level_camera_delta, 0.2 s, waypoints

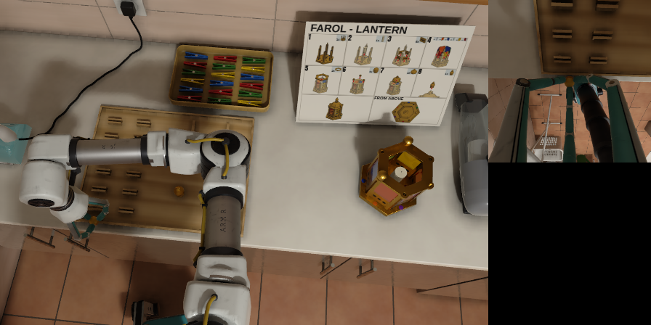R -393 1084 260, 0 100 0, 83 0 -56, 17, tips 0 -16 198, 13 8 198, -12 7 198. Base. Camera 2041, 0 93 36, 100 0 0

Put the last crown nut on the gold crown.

R523477521500492500485t500506499i492495497m508496497 B500500500
